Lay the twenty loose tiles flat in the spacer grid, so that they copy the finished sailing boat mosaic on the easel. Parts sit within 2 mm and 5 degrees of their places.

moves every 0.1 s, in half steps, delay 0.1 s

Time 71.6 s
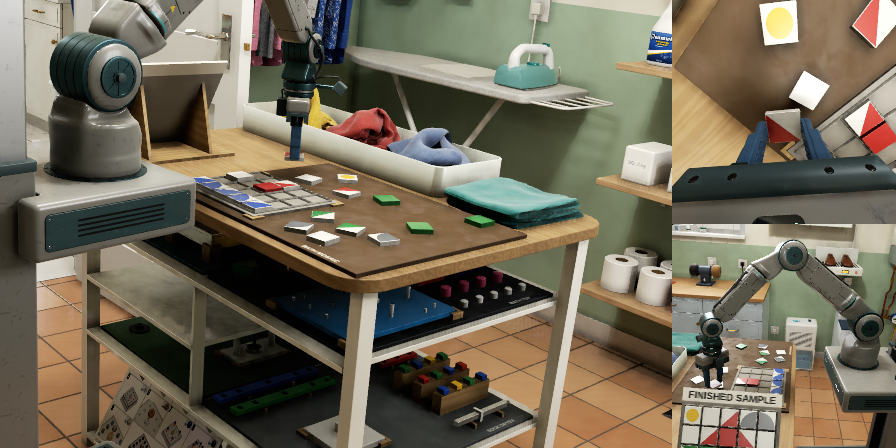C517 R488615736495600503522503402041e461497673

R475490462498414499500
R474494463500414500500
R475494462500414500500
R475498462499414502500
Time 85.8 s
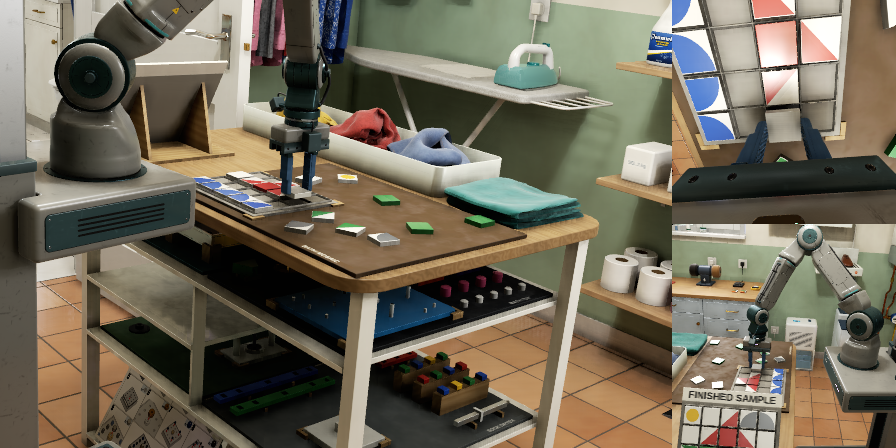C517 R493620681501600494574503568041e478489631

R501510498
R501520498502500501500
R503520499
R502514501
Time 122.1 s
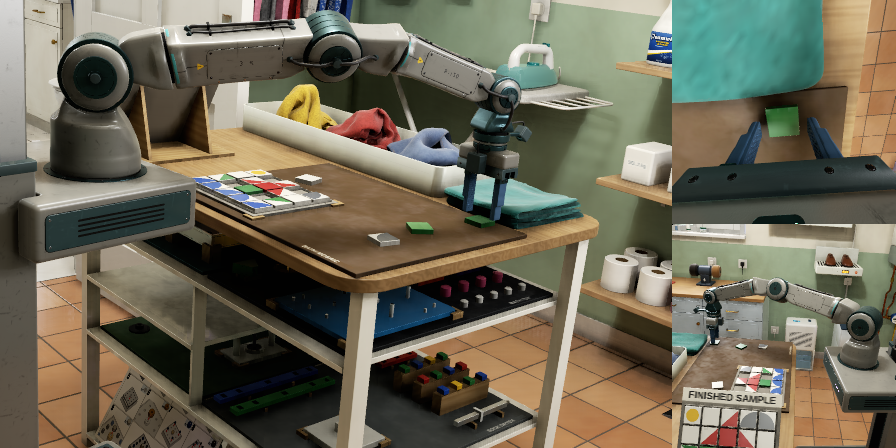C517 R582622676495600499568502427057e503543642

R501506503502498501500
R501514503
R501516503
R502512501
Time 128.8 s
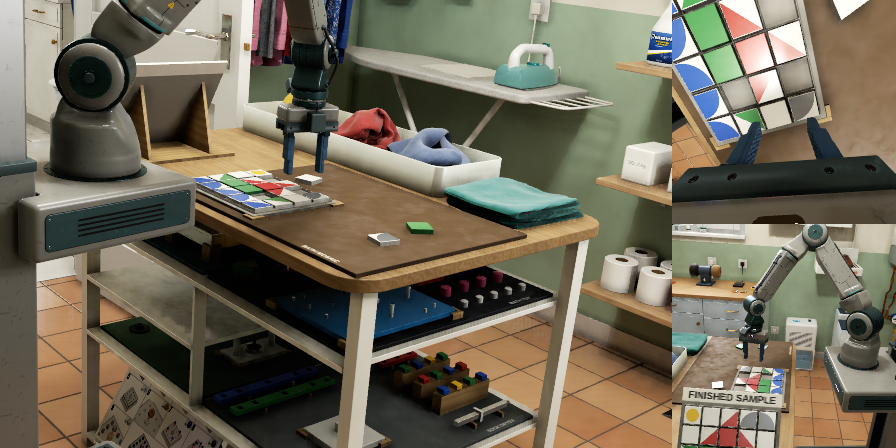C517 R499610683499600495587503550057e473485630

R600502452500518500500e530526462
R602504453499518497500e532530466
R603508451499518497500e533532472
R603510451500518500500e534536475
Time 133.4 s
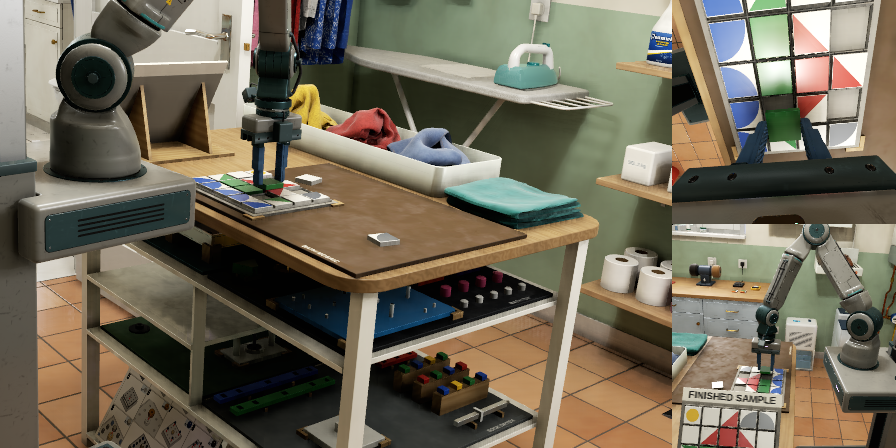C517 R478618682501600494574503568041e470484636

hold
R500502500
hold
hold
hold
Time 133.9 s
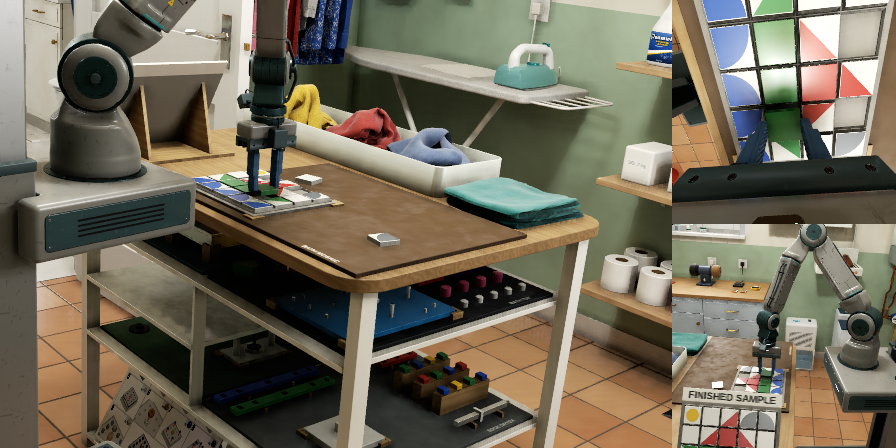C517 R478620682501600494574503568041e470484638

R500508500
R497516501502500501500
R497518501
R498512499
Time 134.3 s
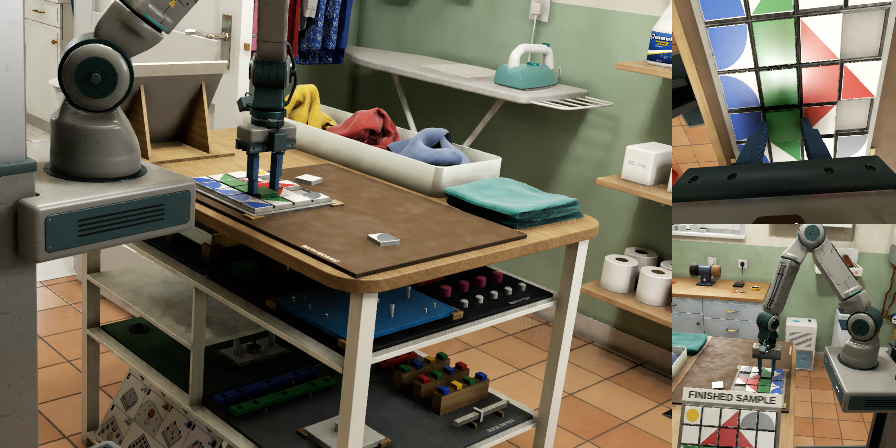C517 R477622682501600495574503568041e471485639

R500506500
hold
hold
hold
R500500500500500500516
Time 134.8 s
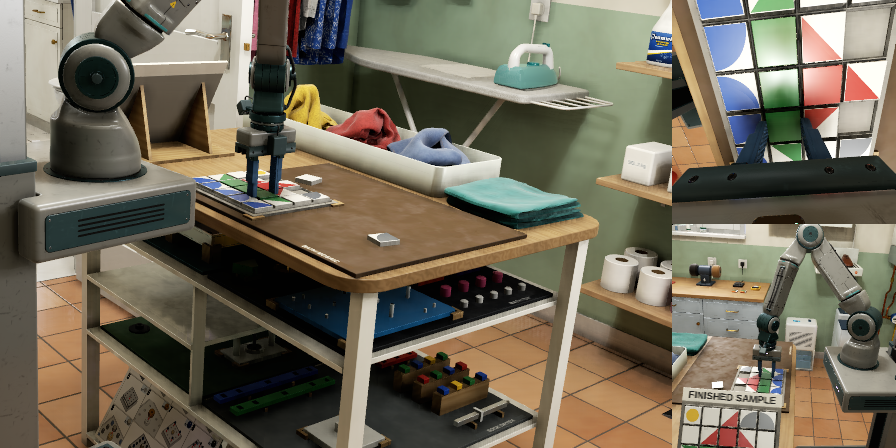C517 R477623682501600495574503568041e472486640

hold
hold
hold
R500496500
R502486501500502500500
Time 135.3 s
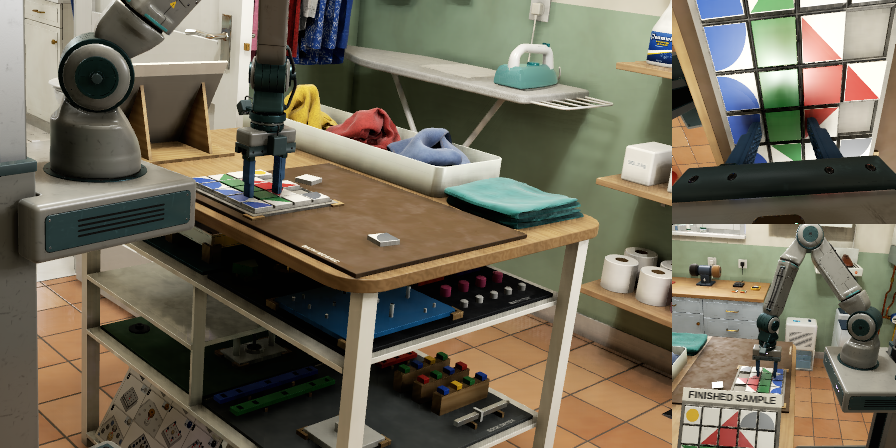C517 R477623683501600495574503568057e472486640

R505474511498510499500
R516462533498530499500e492490494
R527456560500552500500
R538464579500568500500
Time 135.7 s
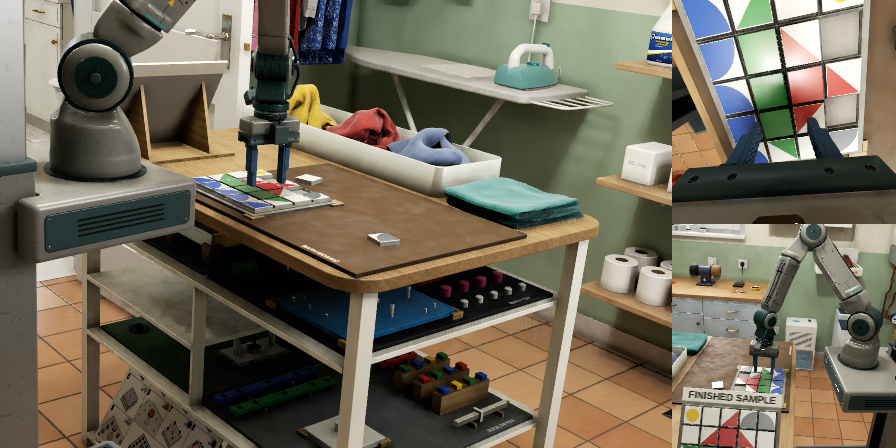C517 R480616689500600494586503552057e470484639

R542476591500574500500
R545490598500576500500
R548498597500576500500
R546510596500576500500
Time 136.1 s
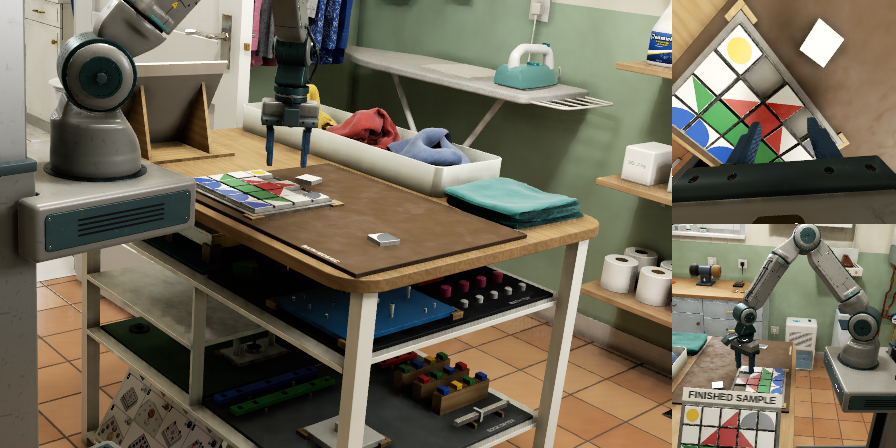C517 R489613708497600495600503501057e471489650

R544518592501574498500
R539532585501568498500
R533538568501558498500e513554559
R521538543501534498500
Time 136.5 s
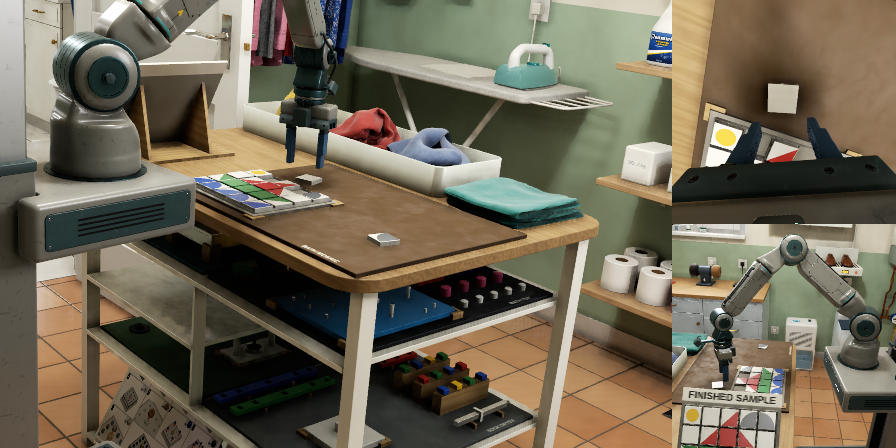C517 R496617723495600497591503459057e472497661

R511530519
R504516505501502498500
hold
hold
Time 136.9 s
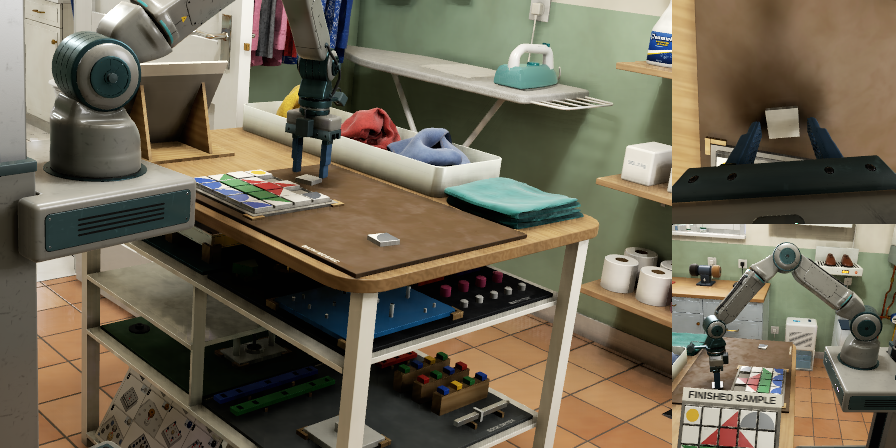C517 R498622728495600497586503449057e474503667

hold
R500500500
hold
R500504500
R497510501502498501500
R497514501
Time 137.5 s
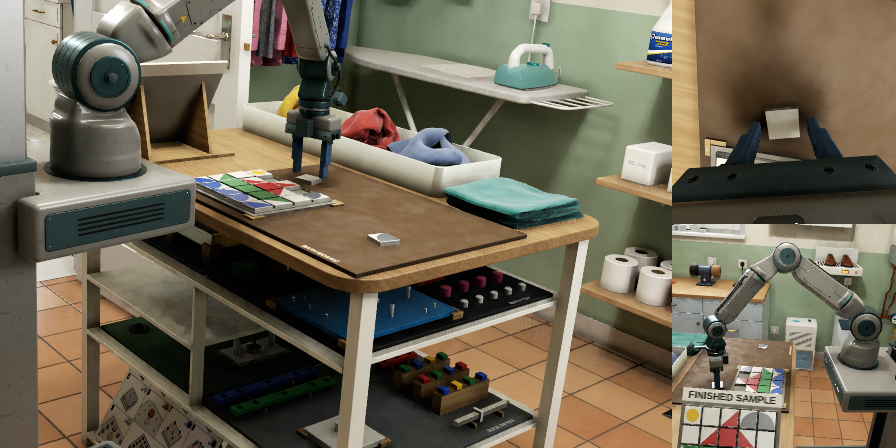C517 R498623728495600498586503450057e474504668

R498512499
R500508500
hold
hold
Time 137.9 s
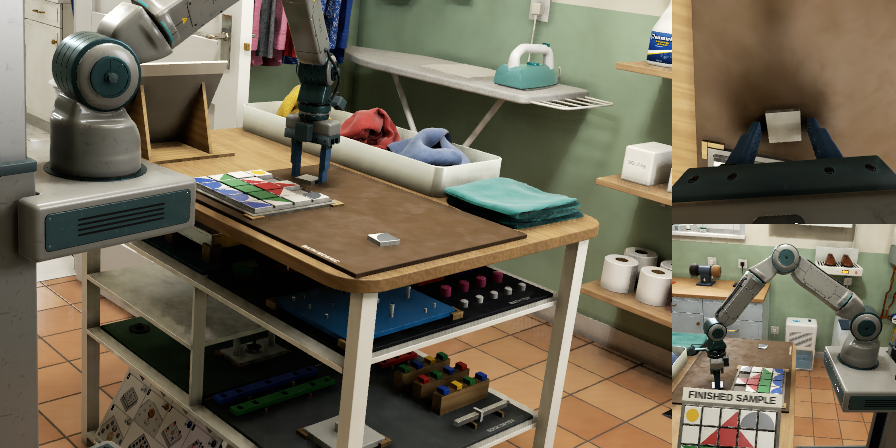C517 R498625728495600498587503450057e475505668

hold
R500498500499500502480
hold
R500500500500500500500
hold
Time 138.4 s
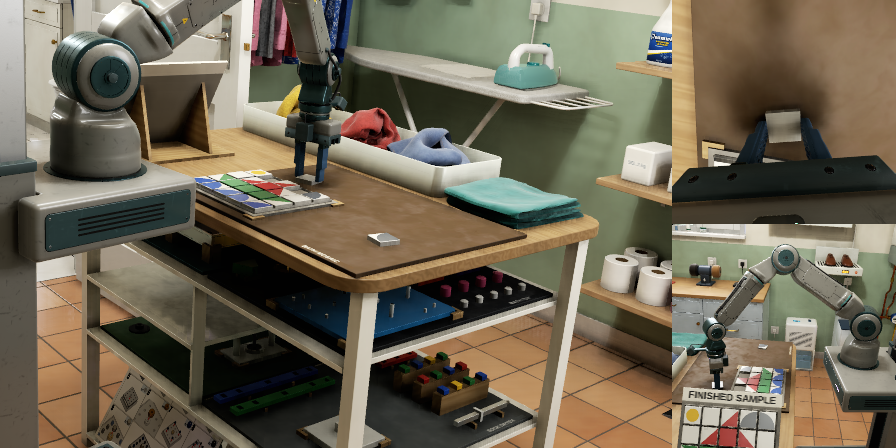C517 R498625728495600498587503450041e475505668

R498498499
R495486497500504500495
R487472491500510500500
R462458477498520499500
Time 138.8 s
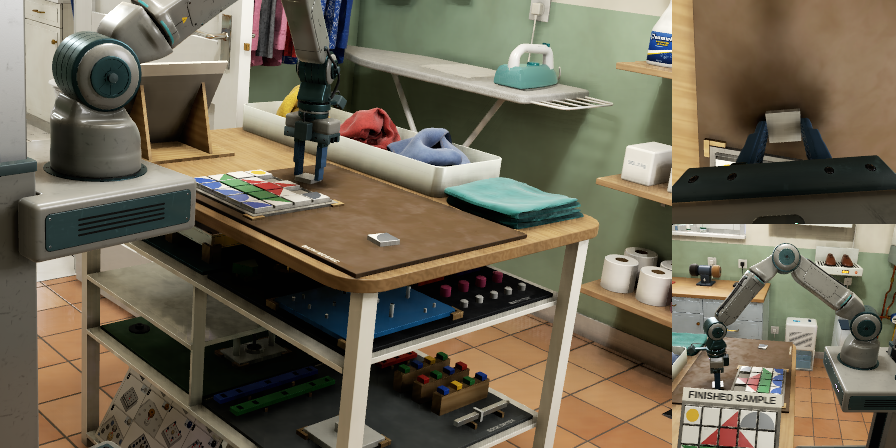C517 R497622727495600498585503448041e473502667

R438458460498530499500
R421472449500534500500
R421494449500534500500
R444514465499524502500
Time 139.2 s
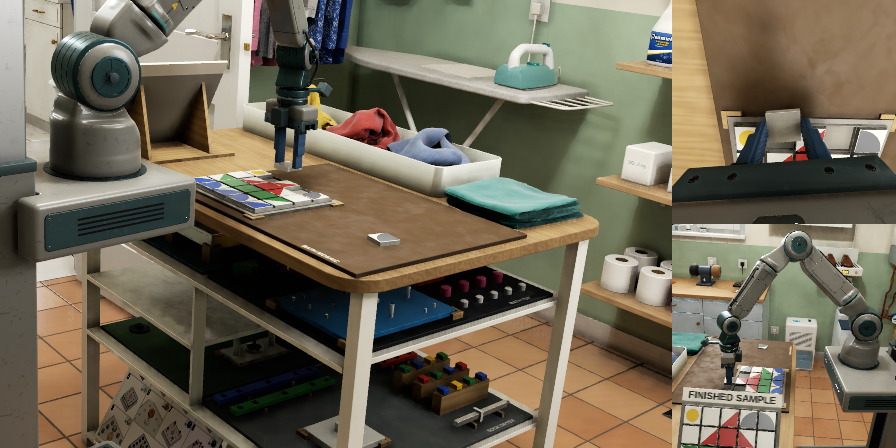C517 R484617720495600499574503432041e465493664

R471522483499512502500
R493516493
hold
hold
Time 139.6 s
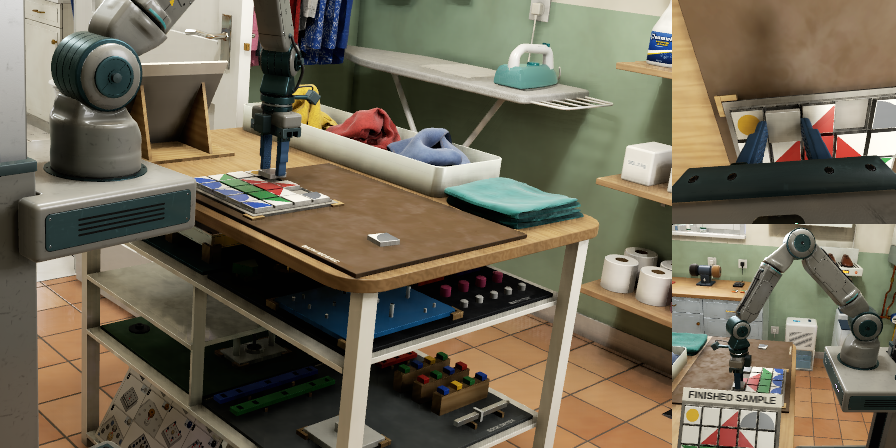C517 R479620716495600499568503426041e462490665

R500508500
R500514500
R500516500
R500510500
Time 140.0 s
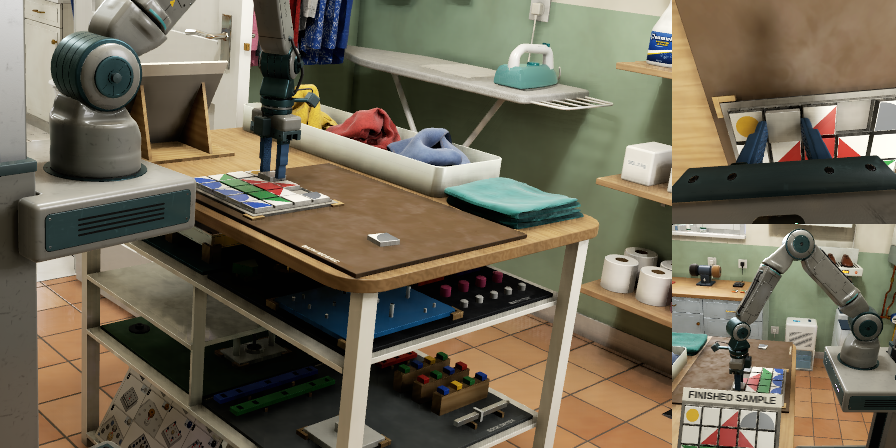C517 R479622716495600499568503427041e462491666

R500506500
hold
hold
hold
R500500500500500500516
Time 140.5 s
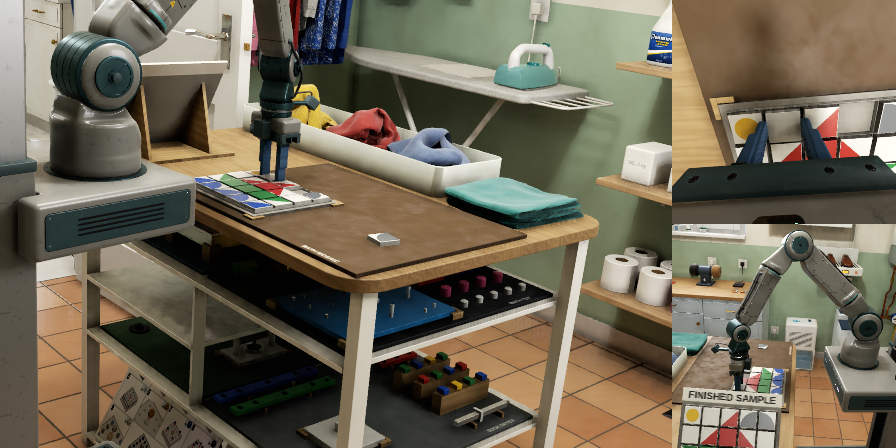C517 R479623716495600499568503427041e462492667

hold
hold
hold
R502492497
R506480494
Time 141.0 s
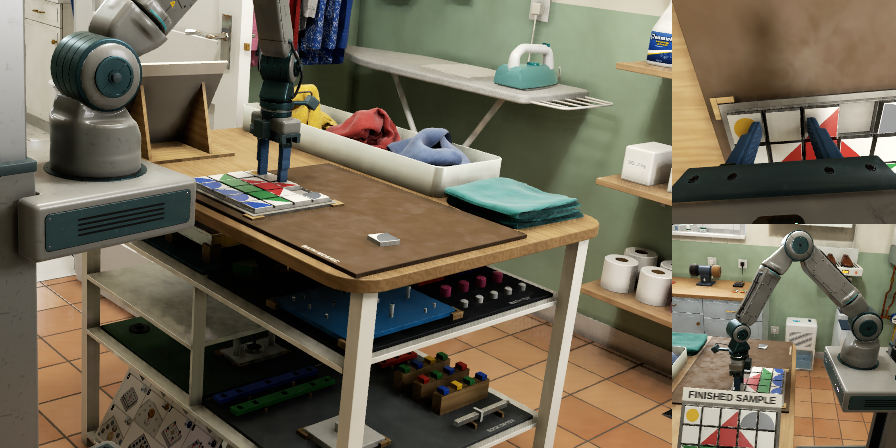C517 R479623716495600499568503427057e462492667

R518466476500502500500
R535456449500504500500
R551456421500506500500e509466426
R563466407500506500500
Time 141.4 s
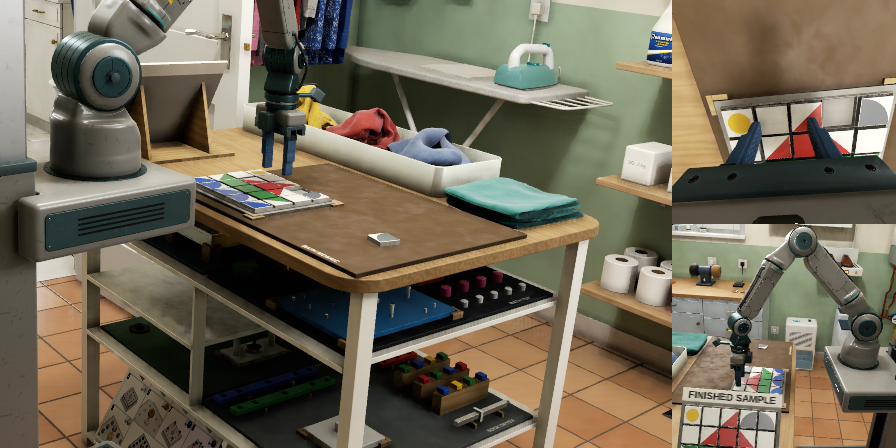C517 R484616709495600499566503425057e462486657

R569478402500506500500
R570484400500506500500
R570488400500506500500
R568492399500506500500
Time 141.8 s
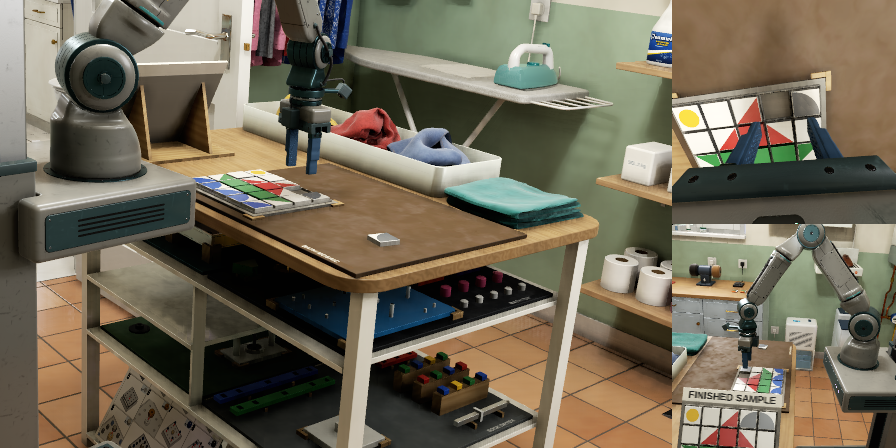C517 R497611689495600500563503422057e466482642

R567496401500508500500
R567500401498508499500
R569506402498506499500
R570510400500506500500e530514441
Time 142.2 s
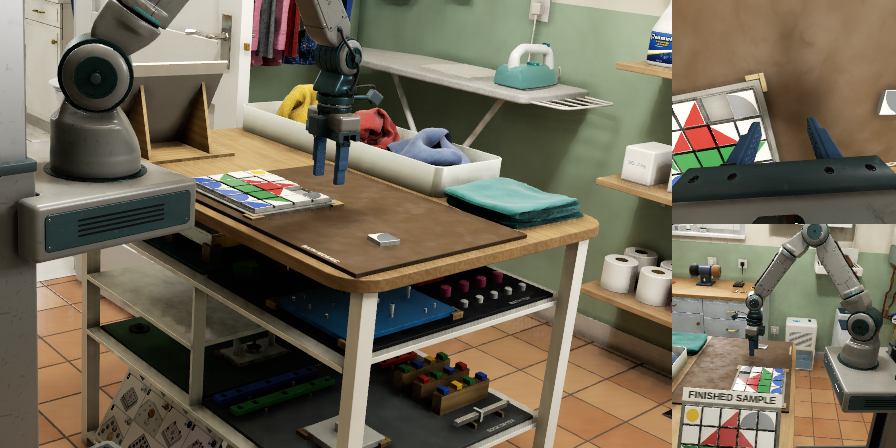C517 R511610669495600500559503419057e470483631

R570512400500508500500e533518440
R568518399500508500500
R565526407500506500500
R559538412500504500500
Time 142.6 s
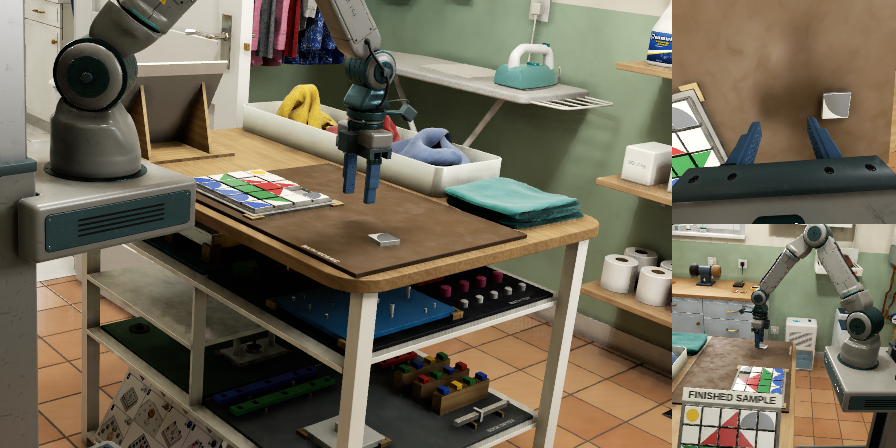C517 R523613651495600500556503417057e475486622

R547540430498504499500
R529540457
R514528483
hold
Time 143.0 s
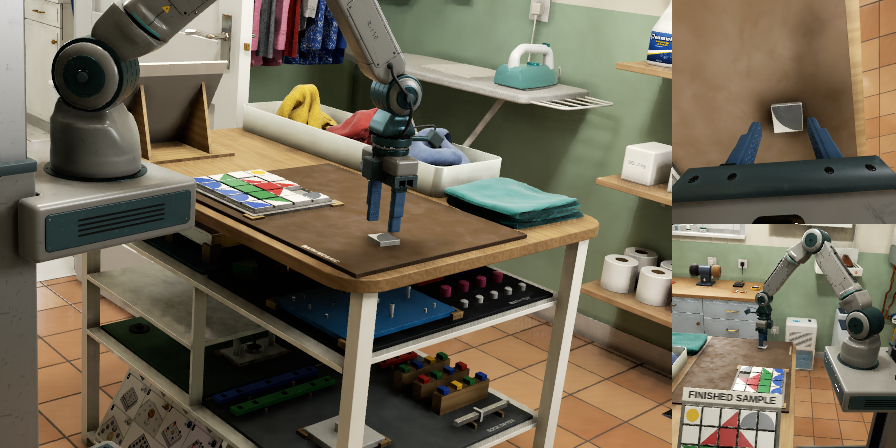C517 R533622637495600500553503416057e483493615

hold
hold
hold
R499508502
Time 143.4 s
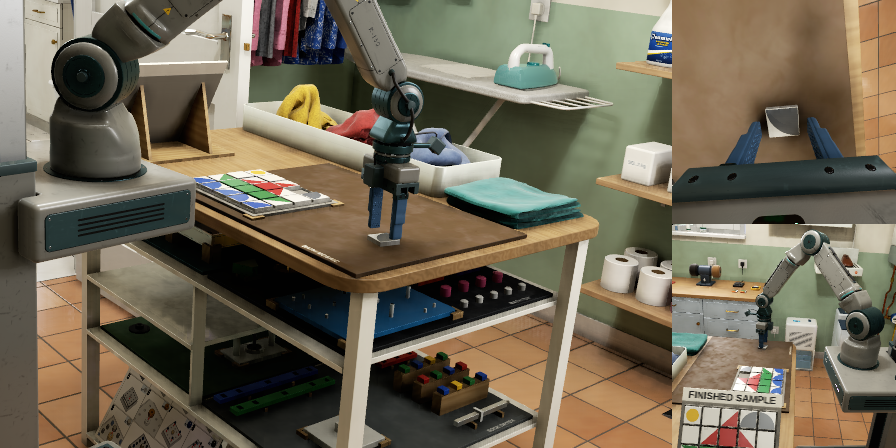C517 R534622636495600500553503416057e483494615

R501514503502500501500
R501516503
R502510501
hold
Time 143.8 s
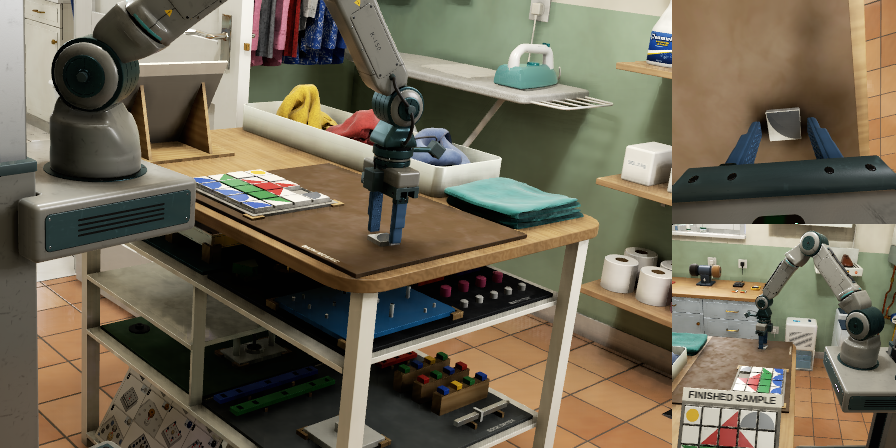C517 R534625637495600501553503416057e484495615

hold
hold
R500500500500500500480
hold
hold
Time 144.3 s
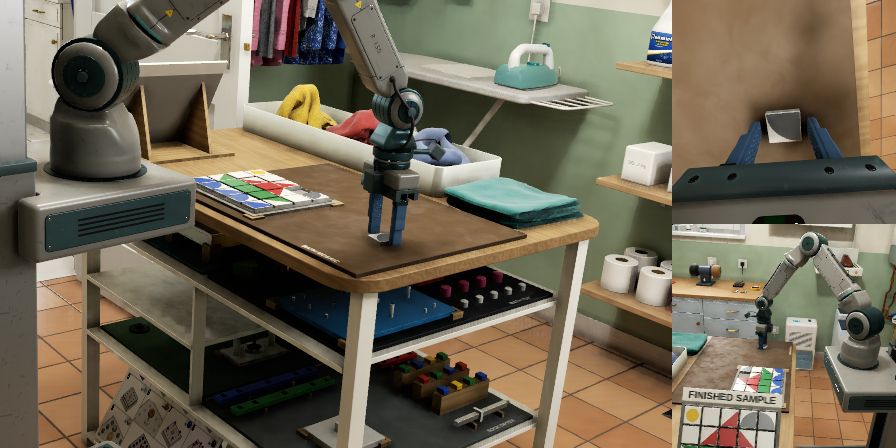C517 R534625637495600501553503416041e485495615

hold
R499494502
R497482505498500499495
R488466518498512499500
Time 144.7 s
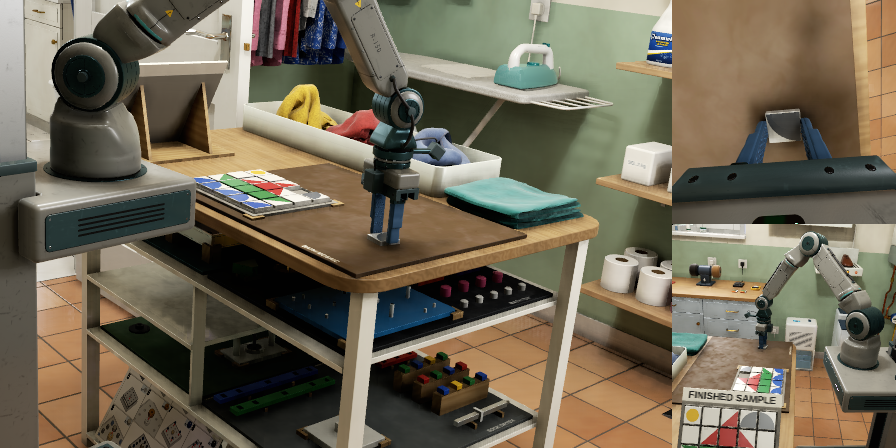C517 R534624637495600500553503416041e484494616

R473452540500530500500
R459450564500546500500
R449456579500554500500
R443466587500558500500
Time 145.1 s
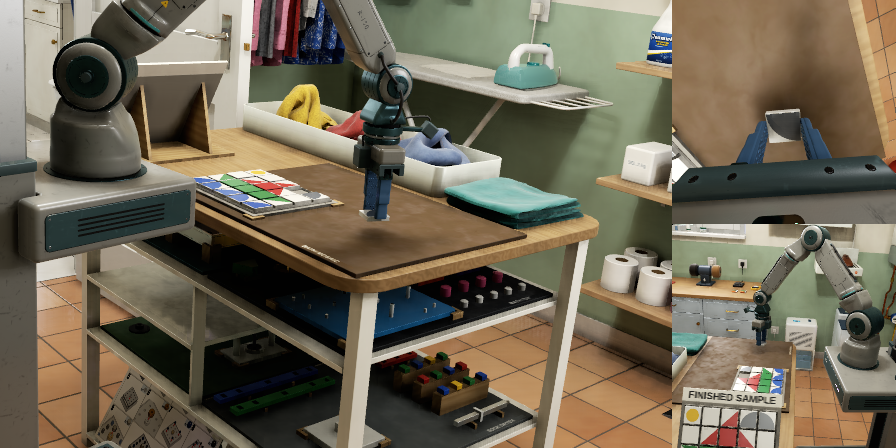C517 R526614649496600502528503404041e475486625

R441472591500560500500e457474560
R440480592500560500500
R440486592502560501500
R442494593502560501500
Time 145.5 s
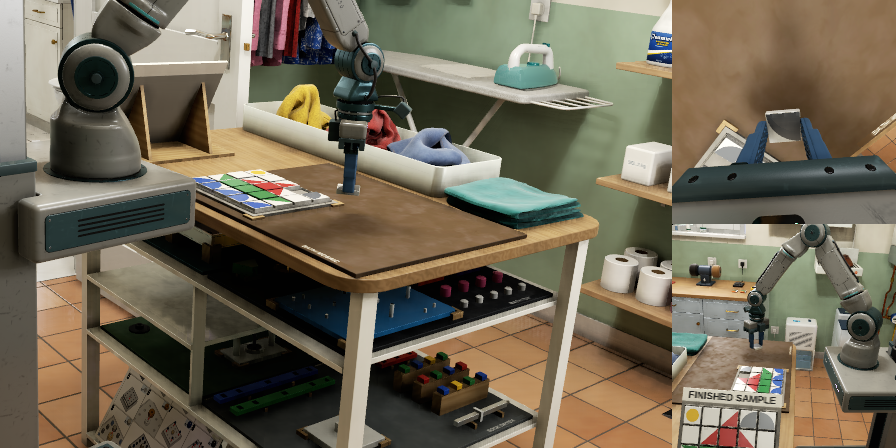C517 R514610667497600503486503401041e467482638

R441500591502560501500
R441506591500560500500
R441512591500560500500
R443524587500556500500
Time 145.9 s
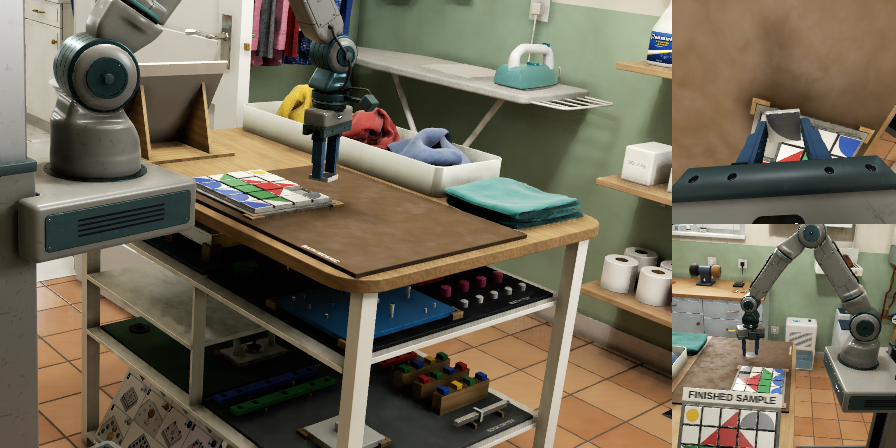C517 R504611684498600505451503413041e461481648

R449536579500550500500
R461540558500536500500
R478536533
R494524513
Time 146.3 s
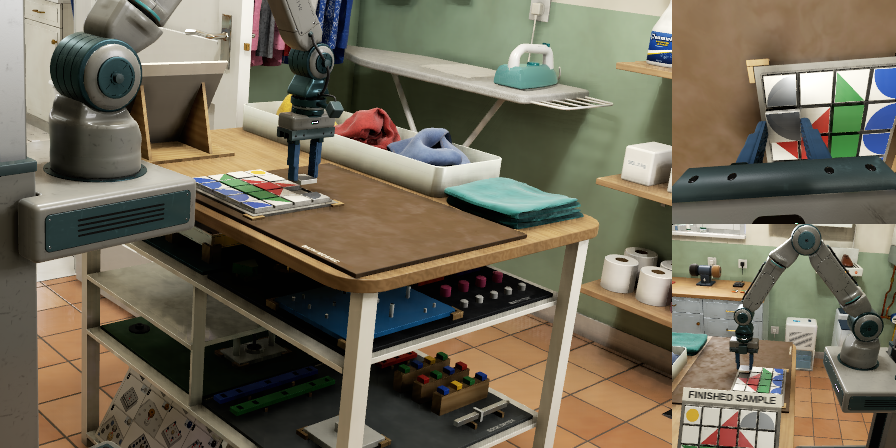C517 R495618698499600505427503432041e457485662

R501512503
hold
hold
hold
R501506498500502500500
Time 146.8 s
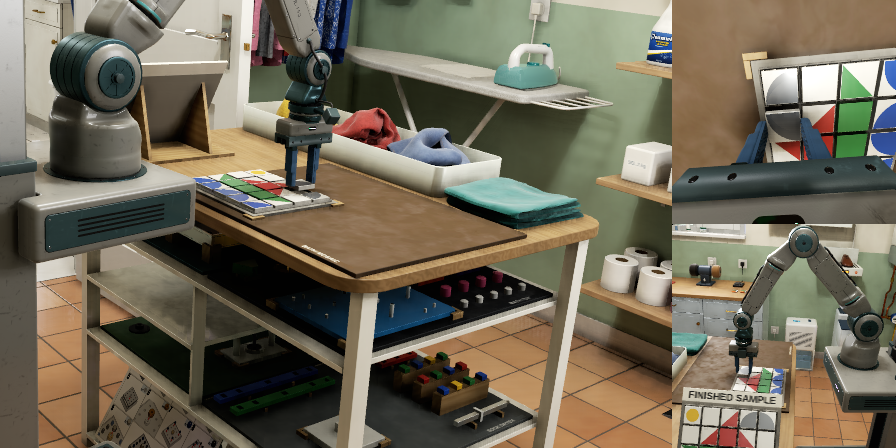C517 R494620699499600505427503432041e458487665

R500512500
R500514500
R502510501
hold
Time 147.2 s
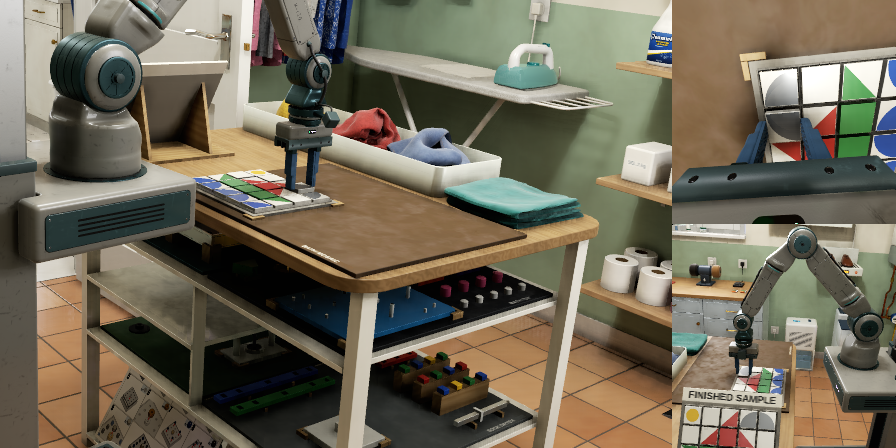C517 R494622699499600505426503433041e459489666

R500502500
hold
hold
R500500500502500501519
hold
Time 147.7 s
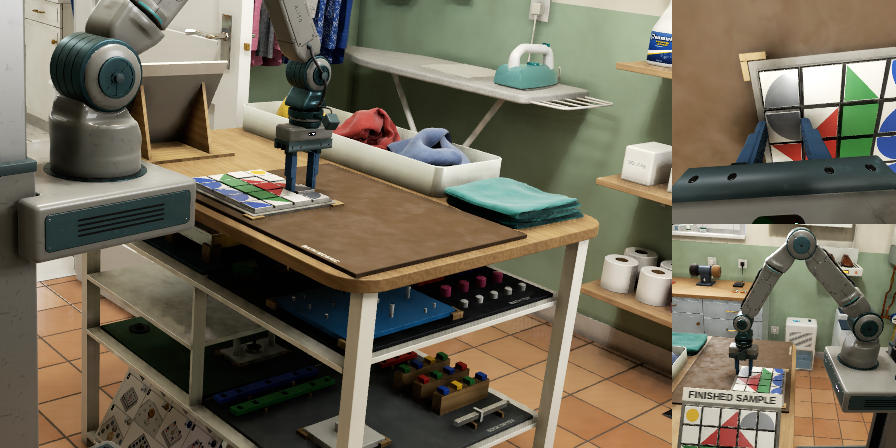C517 R495623699499600505426503433041e459489666

R501500498500500500500
hold
R500498500
R500488500
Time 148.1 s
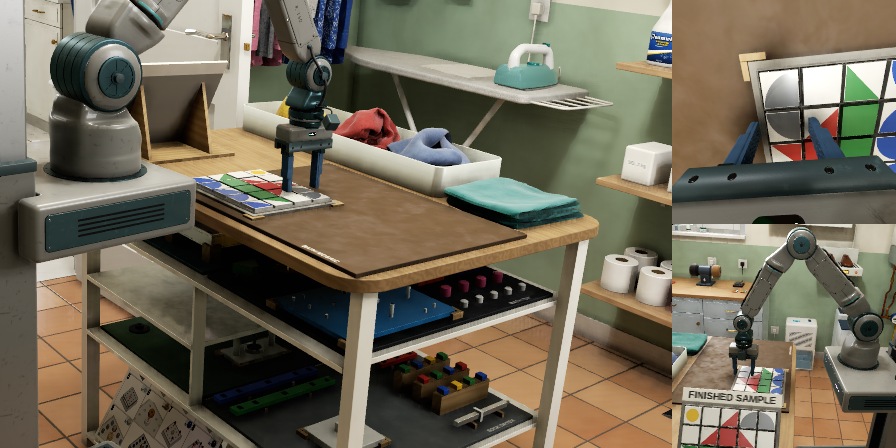C517 R495623699499600505426503433060e459489666

R498472499
R492446497
R486424495
R477408492e450446452
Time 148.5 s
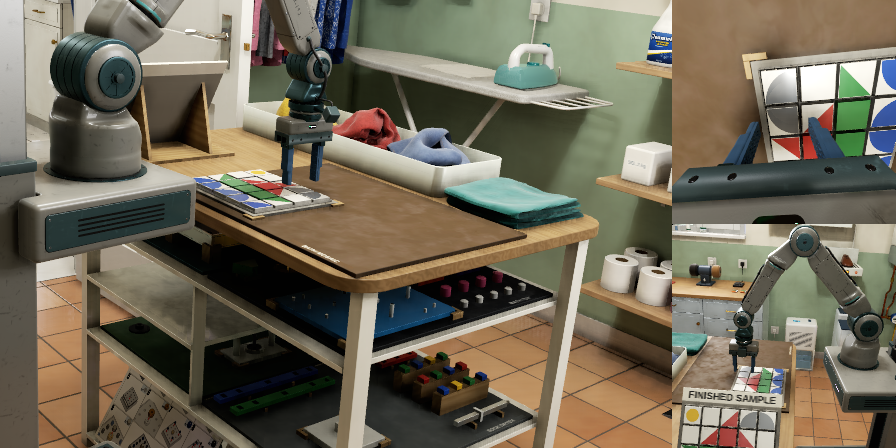C517 R494617699499600505426503433060e456486663

R468402486e444444443
R462402481
R455406481
R453414480
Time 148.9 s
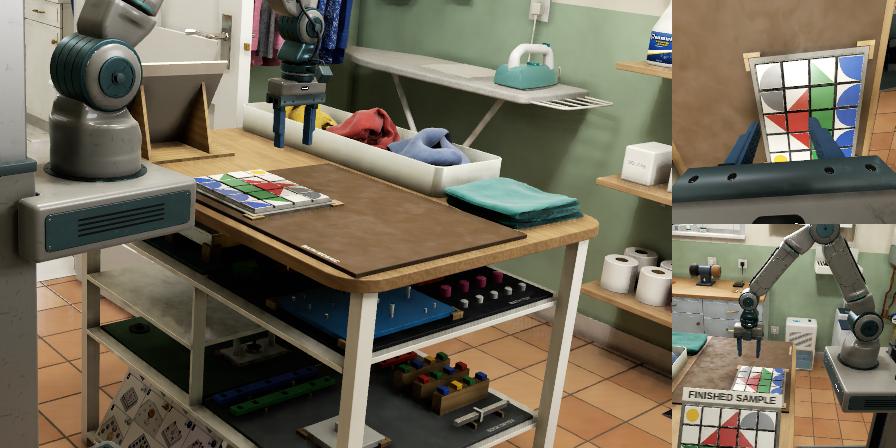C517 R487596696500600506426504433060e441472649

R454426479
R465446484
R477468492
R491486496
